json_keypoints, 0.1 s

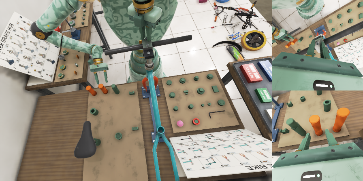R 291 -319 73, 82 1 -57, 1 -100 0, 50. L 317 1 408, 0 0 -100, 65 76 0, 19. Base. Camera 746 -36 787, -44 -7 -90, 10 99 -13
{"right": {"points": [192.8, -320.2, 142.2, 290.6, -283.9, 73.2, 291.5, -354.1, 73.2]}, "left": {"points": [317.1, 0.5, 527.9, 329.2, 15.7, 407.9, 304.0, -13.5, 407.9]}, "base": [0.0, 0.0, 0.000]}

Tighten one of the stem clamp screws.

{"left": {"points": [317.2, 1.6, 528.5, 321.3, 19.8, 408.5, 312.7, -17.8, 408.6]}}
